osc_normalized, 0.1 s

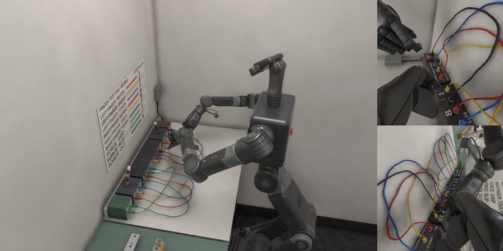R 512 -235 132, 62 -1 -78, -11 99 -10, 28, tips 16 17 107, 16 77 108, 6 43 74, -10 40 66, -21 39 59. L 564 -103 96, 66 11 -74, -12 99 4, 9, tips 15 -30 124, 15 -63 125, 6 -44 74, -10 -40 66, -21 -39 59. Base. Camera -141 1465 1296, 30 -80 -53, -94 -34 -1

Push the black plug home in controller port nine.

[0.000, 0.000, 0.000, 0.000, 0.000, 0.000, 0.43, 0.000, 0.000, 0.000, 0.000, 0.000, 0.000, 0.000, 0.000, 0.000, 0.000, 0.000, 0.000, 0.000, 0.000, 0.000, -0.086, 0.052, 0.042, 0.000, 0.000, 0.000, 0.82, 0.000, 0.000, 0.000, 0.000, 0.000, 0.000, 0.000, 0.000, 0.000, 0.000, 0.000, 0.000, 0.000, 0.000, 0.000, 0.000, 0.000, 0.000]
